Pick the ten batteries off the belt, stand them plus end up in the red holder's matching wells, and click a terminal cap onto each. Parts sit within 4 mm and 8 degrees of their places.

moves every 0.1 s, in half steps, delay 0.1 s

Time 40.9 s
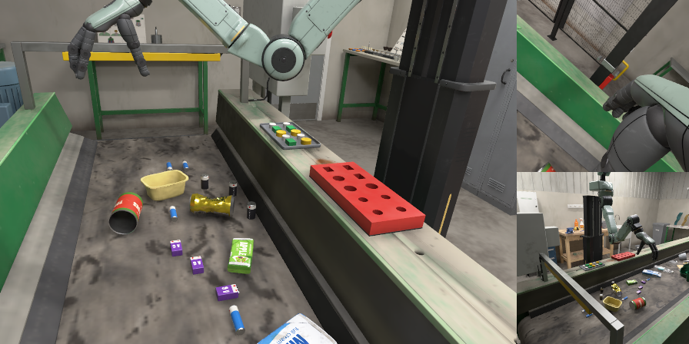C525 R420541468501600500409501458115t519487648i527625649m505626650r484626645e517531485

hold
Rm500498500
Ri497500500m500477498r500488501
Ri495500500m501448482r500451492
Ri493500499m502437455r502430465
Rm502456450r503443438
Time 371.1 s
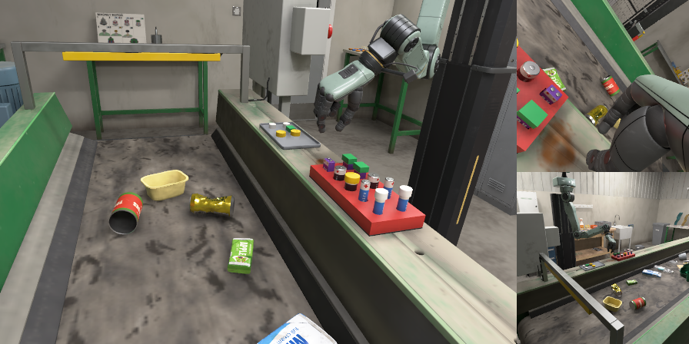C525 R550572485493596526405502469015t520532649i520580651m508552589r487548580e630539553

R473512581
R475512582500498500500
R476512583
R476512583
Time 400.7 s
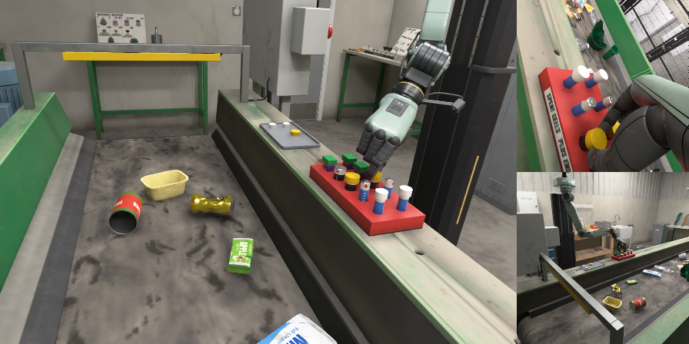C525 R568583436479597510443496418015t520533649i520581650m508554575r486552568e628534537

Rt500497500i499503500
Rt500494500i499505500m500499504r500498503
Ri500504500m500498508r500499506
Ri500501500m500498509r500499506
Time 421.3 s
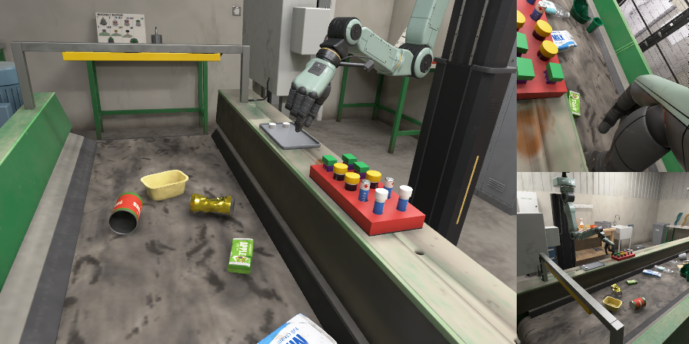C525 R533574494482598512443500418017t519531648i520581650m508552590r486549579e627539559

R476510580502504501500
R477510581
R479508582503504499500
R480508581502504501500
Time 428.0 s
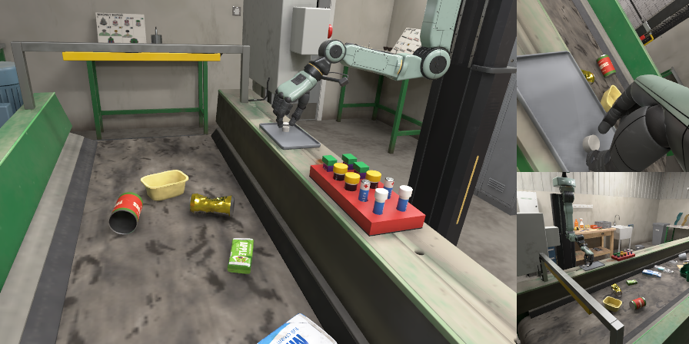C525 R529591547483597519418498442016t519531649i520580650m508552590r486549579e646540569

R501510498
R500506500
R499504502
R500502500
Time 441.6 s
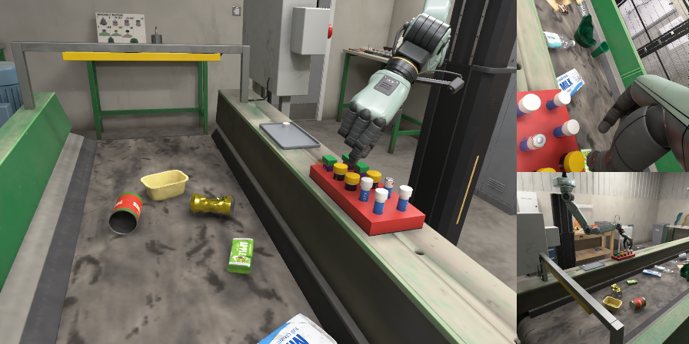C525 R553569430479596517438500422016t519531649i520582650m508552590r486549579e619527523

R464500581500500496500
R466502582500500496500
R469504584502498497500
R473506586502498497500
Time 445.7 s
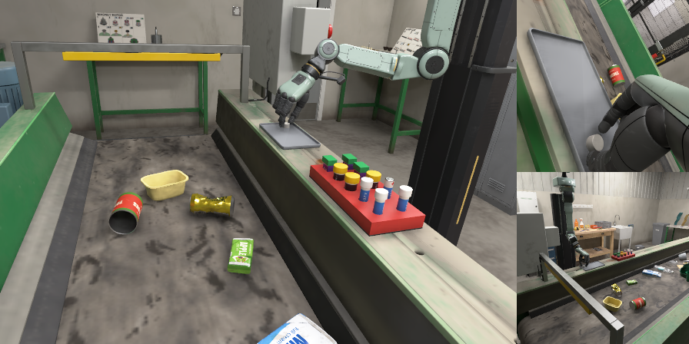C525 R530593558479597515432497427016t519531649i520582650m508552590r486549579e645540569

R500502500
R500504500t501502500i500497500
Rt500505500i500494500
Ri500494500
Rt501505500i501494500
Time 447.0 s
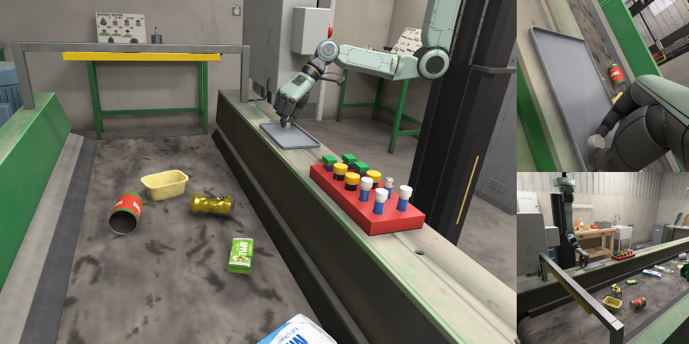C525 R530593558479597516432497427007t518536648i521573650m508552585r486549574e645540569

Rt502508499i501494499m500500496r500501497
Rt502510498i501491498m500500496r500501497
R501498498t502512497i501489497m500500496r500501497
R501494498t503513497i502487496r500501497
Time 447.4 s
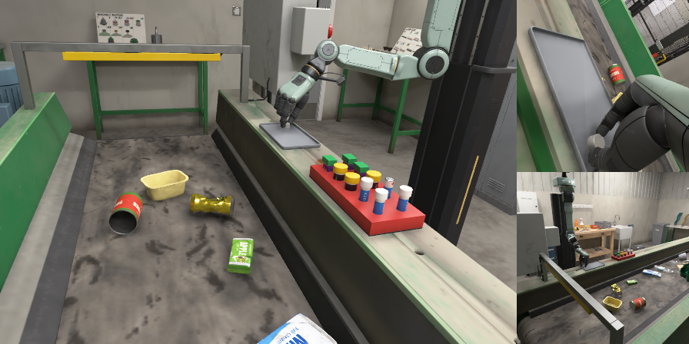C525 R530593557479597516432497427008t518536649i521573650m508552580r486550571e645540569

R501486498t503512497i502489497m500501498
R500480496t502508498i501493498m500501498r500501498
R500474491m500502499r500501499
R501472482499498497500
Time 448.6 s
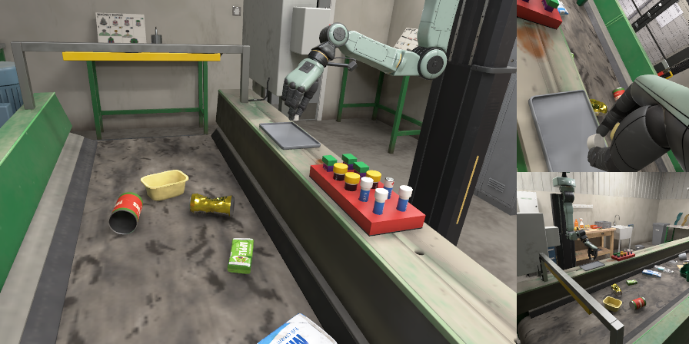C525 R535578530483598512437499422009t519536649i521574650m508554576r486551568e641541569

R517484420498496495500t501515496i502485495
R520484419497496494500t502516495i502484495
R518486418497496496500
R519488417497496496500
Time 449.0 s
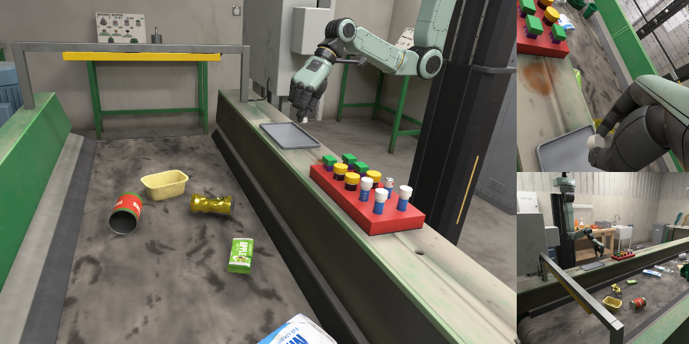C525 R539575512486598511440501420008t519536648i521573650m508554576r486551567e636540566

R521488418497496496500t502516496
R524486420
R523486421497498498500
R523490421
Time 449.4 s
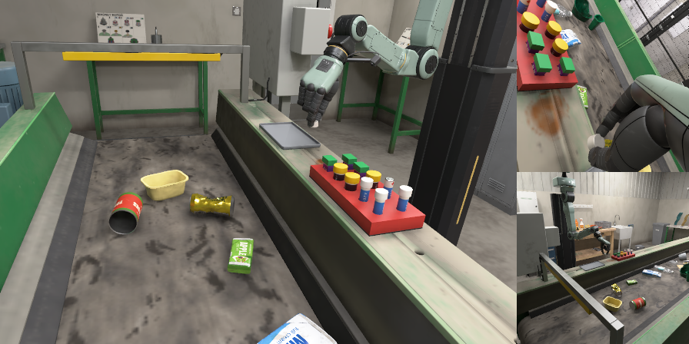C525 R544572493488599510441501419008t518536649i521573650m508554576r486551567e632540561

R525490422
R526490421498500499500t502514496i502486495
R526490421497500498500t503516496i503484495
R526488421
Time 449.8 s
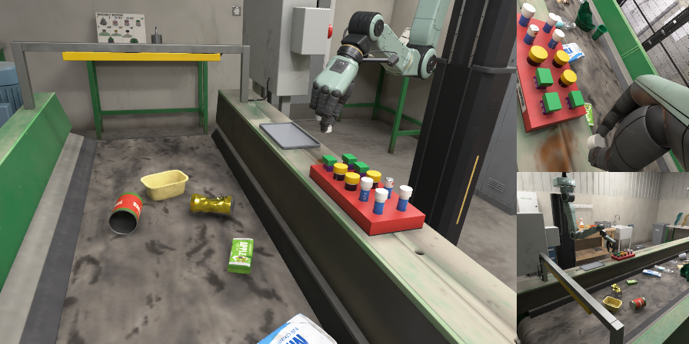C525 R550570475489599509442501419008t518536649i521573650m508554576r486551567e628538554

R528490422
R530492423497502501500t502514496i502486496
R530496423t501513497i501487496
R529500420t502514496i502486495
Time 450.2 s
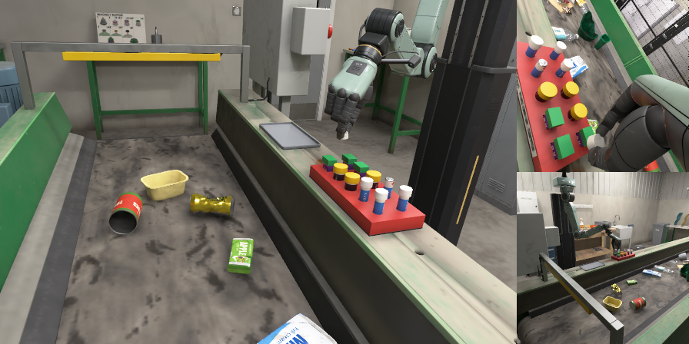C525 R556568458489599508441500420008t519537649i522573650m508554576r486551567e625536545

R529498420497502501500t502516496i502484495
R530496423t502516495
R530500425497502501500
R531504428499502502500
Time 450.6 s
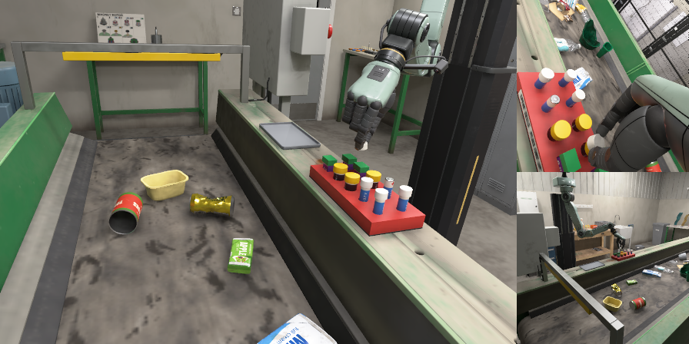C525 R563568440489599508440499420008t519537649i521573650m508554576r486551567e624533534

R530508434499502502500
R528510442496502503500
R521516459
R514520476
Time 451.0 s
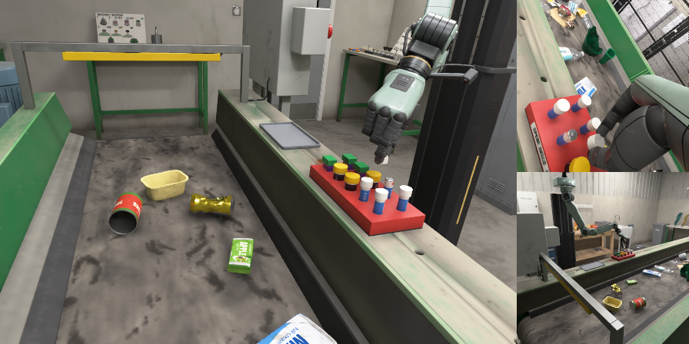C525 R569570426487599508438498422008t519537648i521573650m508554576r486551567e624529526

R507522488
R503520495t502513497i502486496
R501512498t502508498i502491497
R501508498t501507499i501492498
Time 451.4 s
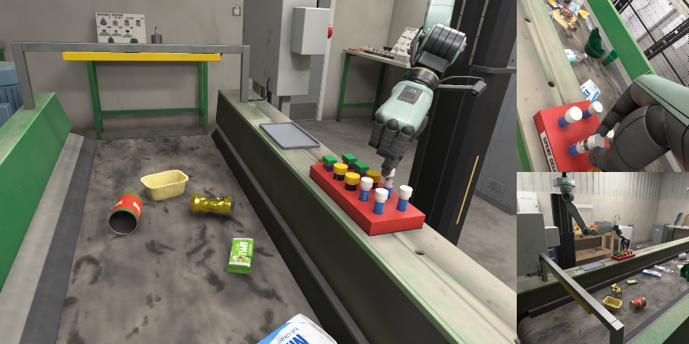C525 R571575423487599507438498421008t519537649i521573650m508554576r486551567e625529525

Rm500500501
Rt501508498r500500501
hold
hold
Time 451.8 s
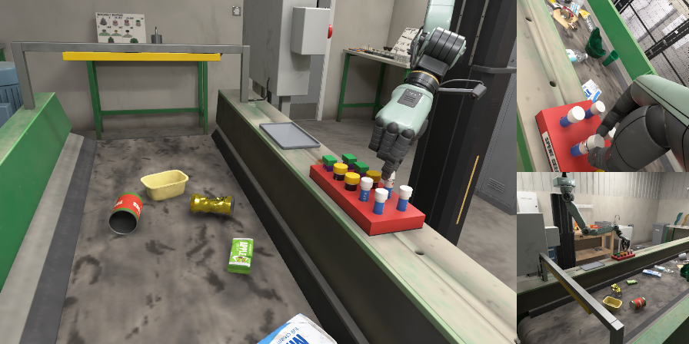C525 R571575423487599507438497421009t519536649i521574651m508554576r486551568e625529525

R501500503
R503502504502502501500
R503504502
R502504501
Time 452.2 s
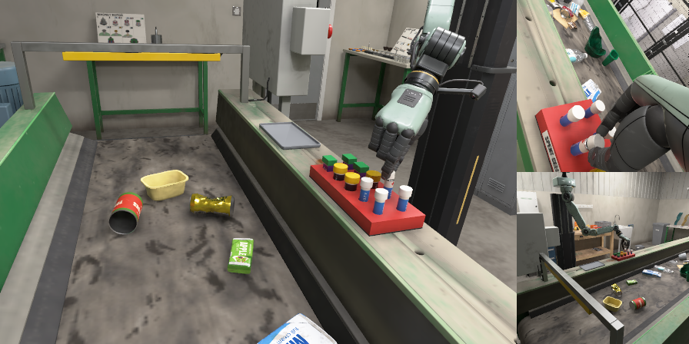C525 R571576423487599508437498422009t519536649i521574651m508554576r486551568e625529525

R500504500
hold
R500502500
R501502498
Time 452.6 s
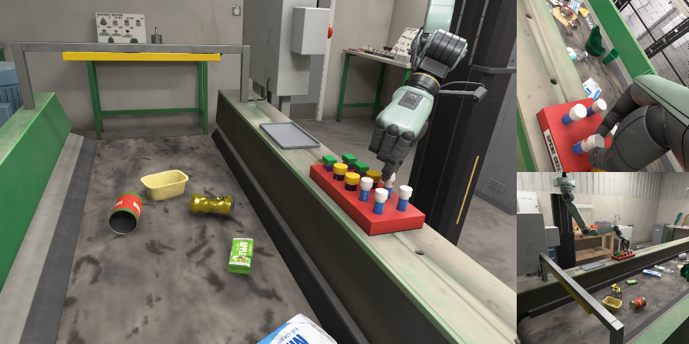C525 R571576423487599508438498422009t519536649i521574651m508554576r486551568e625529525

R504502497502500501500
R504502497503500504500
R503504499503500506500
R501504498505500507500
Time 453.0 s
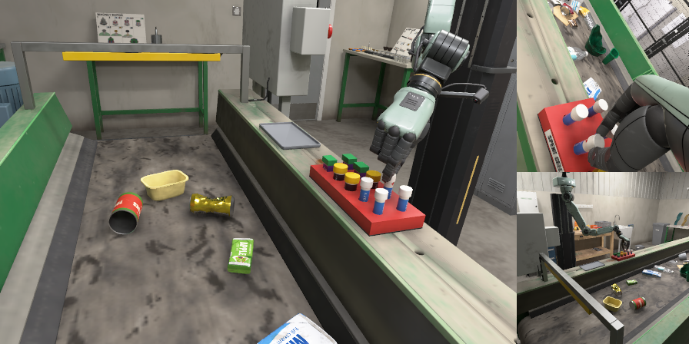C525 R572577423485598509438498422009t519536649i521574651m508554576r486551568e626529525

R501504498506500506500
R501502498506500506500
R501502498
hold
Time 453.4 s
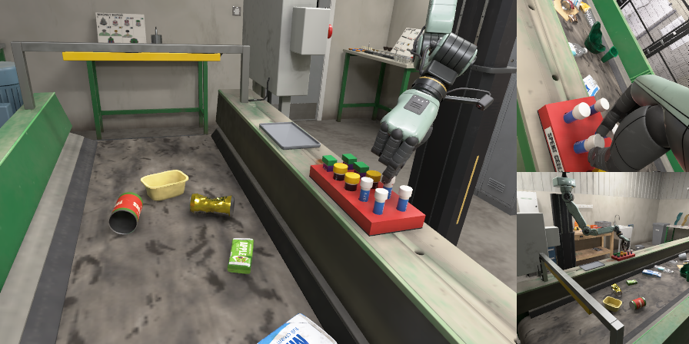C525 R572578423480597513438498422009t519536649i521574651m508554576r486551568e626528523

hold
hold
R500502500501500503500i502491497
R502504501503500504500r500500499
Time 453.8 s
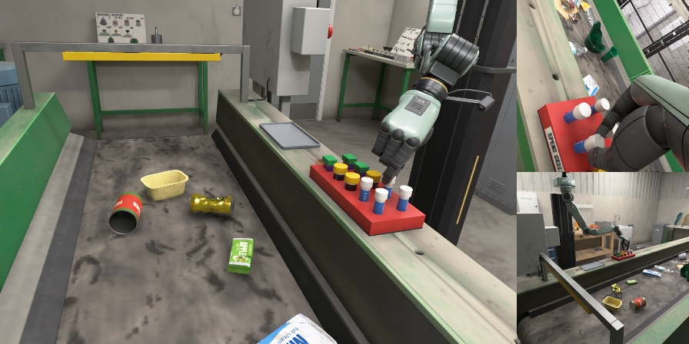C525 R572578423479597514438498422009t519536649i521573650m508554576r486551568e626528523

R502506501t501509498
R500506500m500500499
R500506500t501510498i501491498
R499508502t502512497i501489497
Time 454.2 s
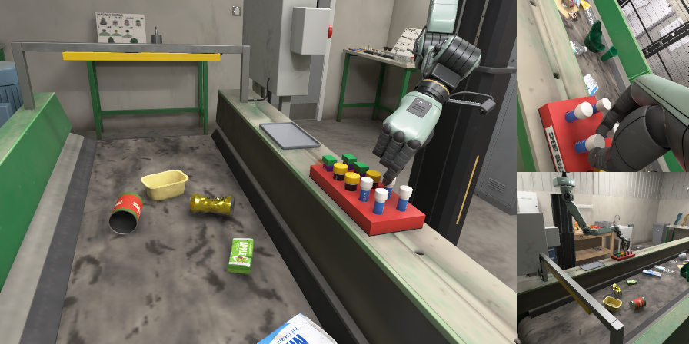C525 R572579423479597514438498422009t518536649i522573650m508554576r486551567e627528523

R499508502t502514496i501487496
R499508502t502515496i502485495
Rt503517495i503483494
R499508502t503518495i503482494
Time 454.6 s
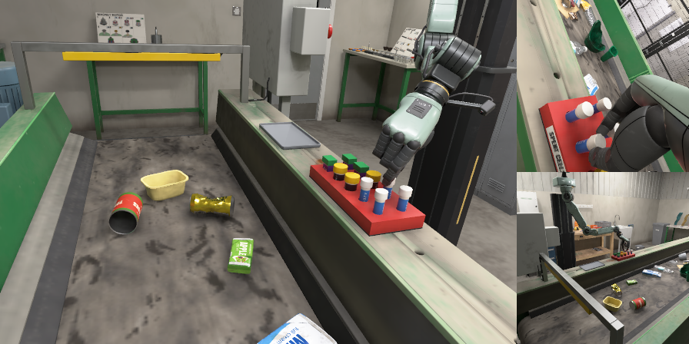C525 R572579423479597514438497422008t518537648i521573650m508554575r486551567e626528523

hold
hold
Rt502515496i502486496
R502500501t503515496
R502496501t503513496i502487496
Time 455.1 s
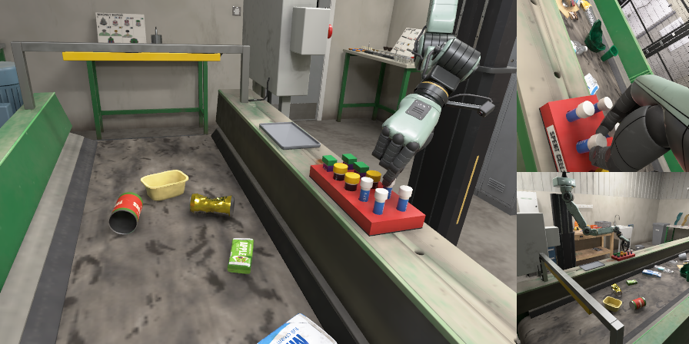C525 R572579423479597514438498422005t518538648i521571650m508554575r486551567e627528523

R500496500t503510497i502490496
R500494500t501506499i501494498
R499492502t500504499i500496499m500500501r500500501
R499494502m500500502
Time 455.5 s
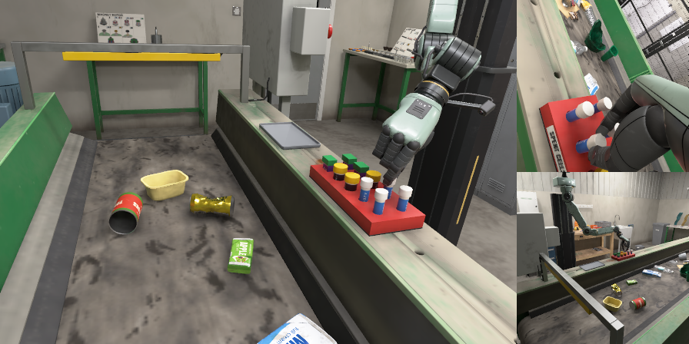C525 R572579423479597514438498422006t519537649i521571650m508554575r486551567e627528523

Rm500500503r500499502
hold
hold
R500500500
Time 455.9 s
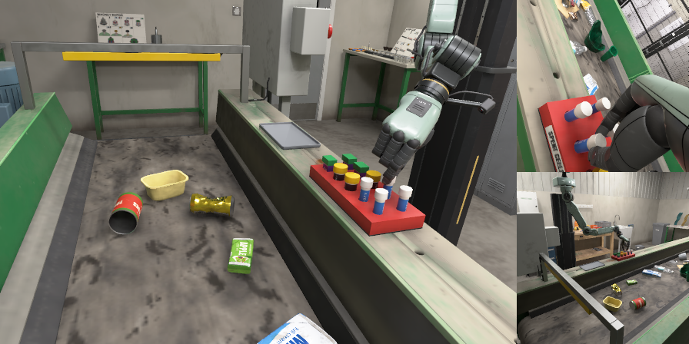C525 R572578423479597514438498422007t519537648i521572650m508554578r486551569e626528523

R502502501m500499501r500500501
R502504501
R500506500t500504499i500497499m500500501
R500504500t500501500i500499500m500501500
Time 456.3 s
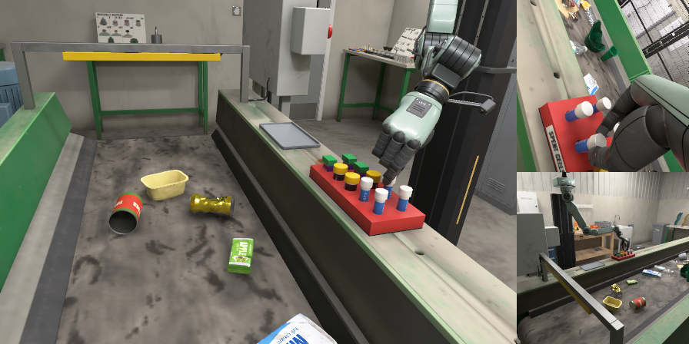C525 R572579423479597514438498422006t519537648i521572650m508553579r486551570e627528523

Rt500499500i500501500m500501499r500500499
hold
Rt500499500i500501500
Rt500499500
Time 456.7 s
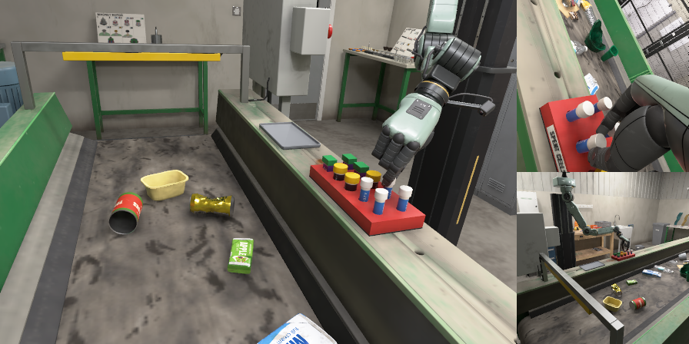C525 R572579423479597514438498422009t519536649i521574650m508554578r486551569e627528523

Rt500497500i499503500
Rt500494500i499508500m500500502r500499503
Rm500501504r500499506
Rt501498500m500499508r500499507
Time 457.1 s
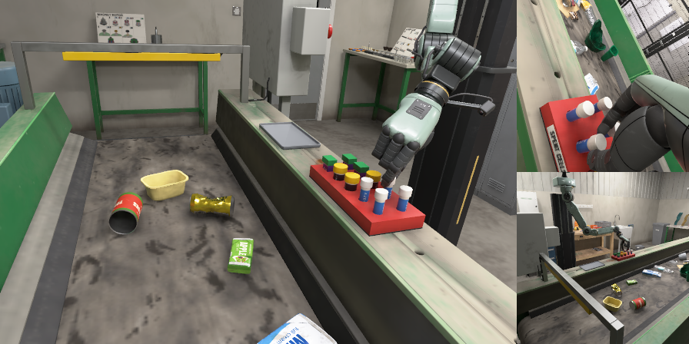C525 R572579423479597514438498422018t519531649i520581650m508554580r486549573e627528523

Rm500499505r500499506
Rm499500503r500499504
Rm499500503
R500496500r500500501
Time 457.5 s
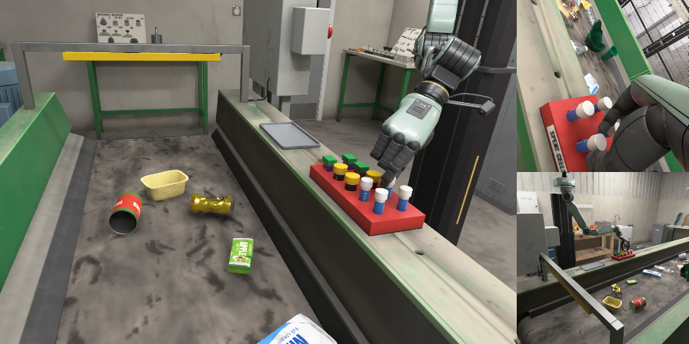C525 R572579423479597514438498422018t520531649i520582650m508553586r486548579e627528523

R500490500r500500501
R499480502m500500502
R497470501t500499500i500501499
R498460499t500496500i499503499
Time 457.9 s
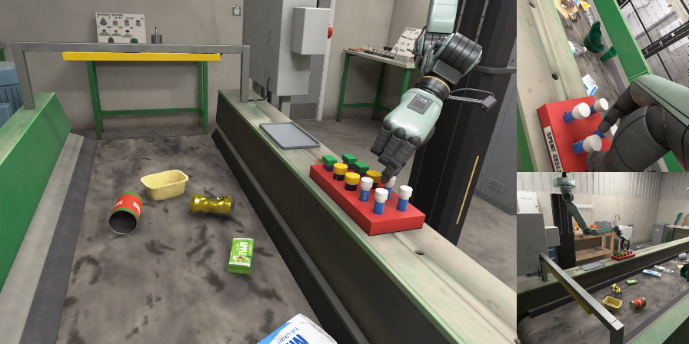C525 R572575423479597514438498422018t520530649i520582650m508553589r486548580e626528523

R502450501t500499500i500501500
R509440512t500496500i499503500
R516432525t500498500
R525432541t500494500i499505500
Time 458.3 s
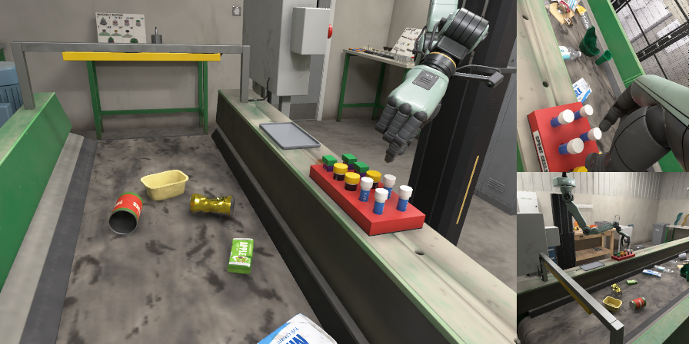C525 R573562426479597514438497422023t519527649i520585650m508553589r486548580e627529523

R530434553t500499500i500501500
R534442558t500496500i500504500
R537450557t500494500i500506500
R535460556t500490500i500509500
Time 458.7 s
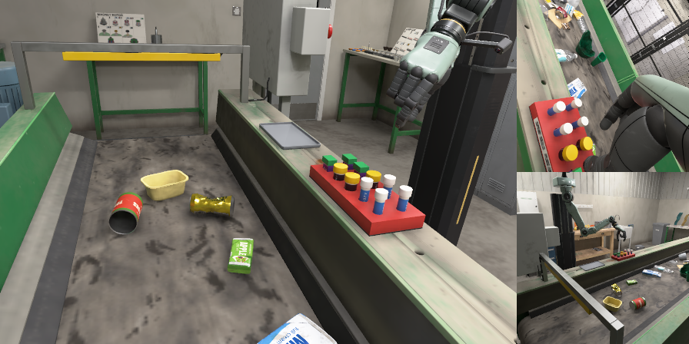C525 R581549438478597513438497422031t519522649i520591650m508553589r486548580e630532530

R533468553t500489500i499510500
R526478544t500489500i499511500
R518488533t500489500i500511500
R509494517t500489500i500511500
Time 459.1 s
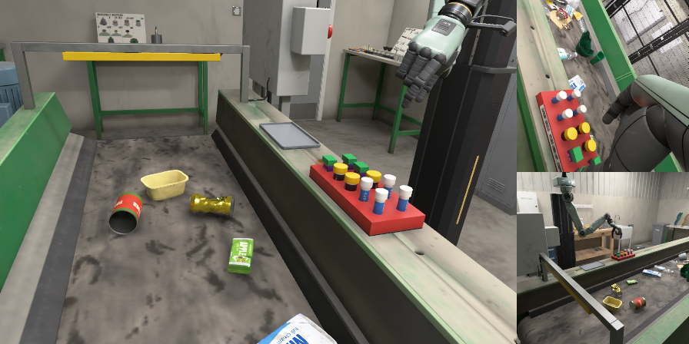C525 R586543448478597513438497422051t519508649i519604650m508553589r486548580e633535536

Rt500489500i500511500
Rt500489500i500510500
Rt500490500i500509500
Rt501490499i501509499
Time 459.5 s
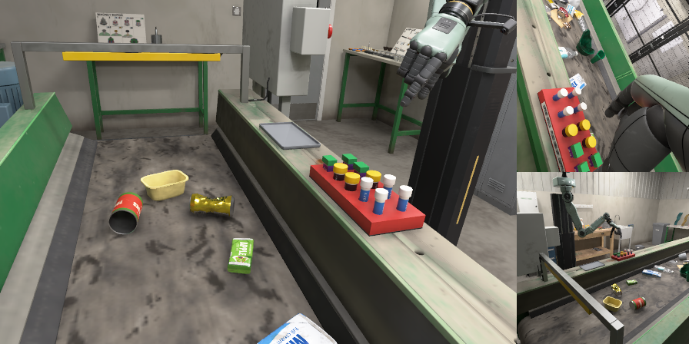C525 R587543448479597514438498422074t519493649i519619650m508553589r486548580e633535536

R501500503
Rt500497499
hold
Ri500502499
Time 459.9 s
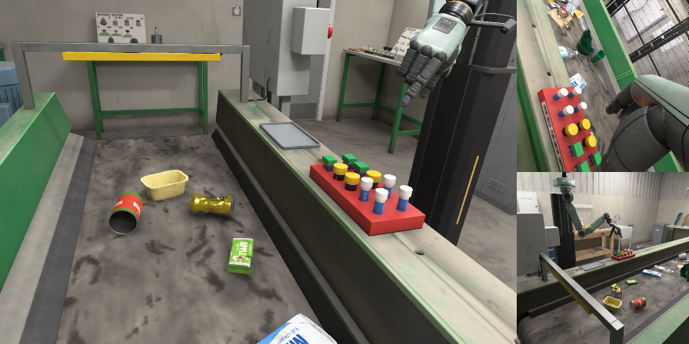C525 R587543448479597514438498422082t519487647i520623649m508553589r486548580e633535536

hold
hold
hold
hold
hold
